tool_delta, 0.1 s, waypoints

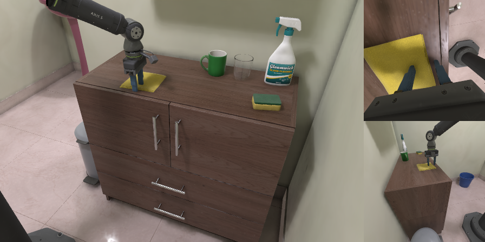R -178 515 953, 1 100 1, -27 1 -96, 49. Camera 1042, 0 59 81, 100 0 0

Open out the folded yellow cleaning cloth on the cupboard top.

R456492500500499500500
